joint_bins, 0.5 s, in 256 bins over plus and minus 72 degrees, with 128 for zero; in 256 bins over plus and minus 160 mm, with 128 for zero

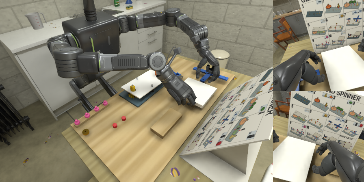R joints 110 18 -104 73 -104 51 -100, 675 1 63, 0 39 -92, 99 -13 -6, 44, tips 15 17 124, 24 76 125, 6 76 125, -10 41 65, -21 39 60. L joints 106 43 -97 79 83 -50 58, 675 194 63, 0 -39 -92, -99 -14 6, 44, tips 15 -17 125, 24 -76 126, 6 -76 126, -10 -40 66, -22 -39 59. Torso joints 179. Base. Camera 879 -467 519, -57 52 -64, 72 69 -8

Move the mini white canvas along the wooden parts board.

126 127 127 127 125 126 130 99 128 130 128 128 126 128 128 126 128 128 128 128 128 129 128 125 127 128 128 125 130 130 106 128 126 128 128 129 128 128 130 128 128 128 129 129 128 129 128 128 128 128
